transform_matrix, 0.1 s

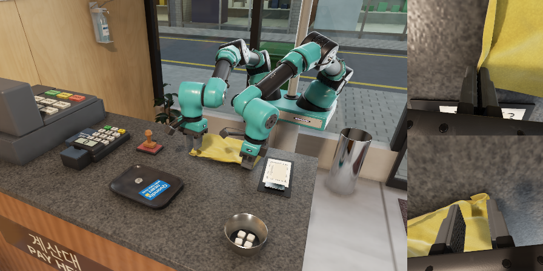R 837 -95 915, 0 0 -100, -3 -100 0, 30. L 807 108 889, 2 -15 -99, -99 -14 0, 2. Camera 1500 394 1423, -72 -48 -50, -55 83 -1
right matrix: 1.000 -0.026 0.000 0.837 -0.026 -1.000 -0.001 -0.095 0.000 0.001 -1.000 0.915; gripper: 0.030
left matrix: 0.138 -0.990 0.024 0.807 -0.978 -0.140 -0.154 0.108 0.156 -0.002 -0.988 0.889; gripper: 0.002

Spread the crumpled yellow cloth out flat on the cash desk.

right matrix: 0.911 0.413 0.001 0.838 0.413 -0.911 -0.001 -0.095 0.001 0.002 -1.000 0.912
left matrix: 0.137 -0.990 0.025 0.806 -0.979 -0.139 -0.152 0.108 0.154 -0.003 -0.988 0.889; gripper: 0.000
